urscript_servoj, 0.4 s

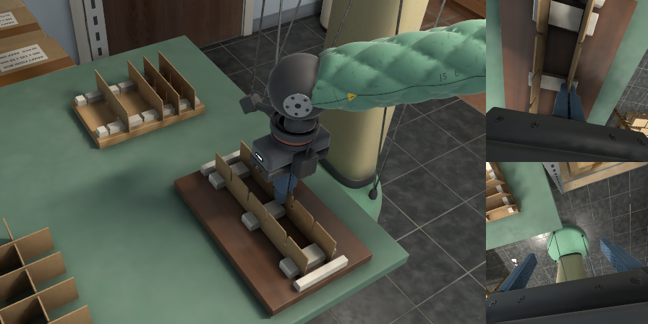R joints 61 42 -80 144 -110 101 -82, 420 -81 239, 0 0 -100, 0 -100 0, 110. L joints 15 82 -46 120 66 -68 -48, 505 512 57, 0 0 -100, -100 -5 0, 1. Torso joints 814. Camera 887 974 696, -39 -60 -70, -87 50 6
servoj([1.0726, 0.7305, -1.3925, 2.5136, -1.9260, 1.7674, -1.4276]) # right
rq_move(0) # right
servoj([0.2571, 1.4244, -0.7993, 2.0980, 1.1494, -1.1871, -0.8306]) # left
rq_move(252) # left
set_torso([0.814])

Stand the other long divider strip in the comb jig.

servoj([0.2535, 1.4214, -0.8019, 2.0949, 1.1418, -1.1824, -0.8294]) # left
rq_move(199) # left
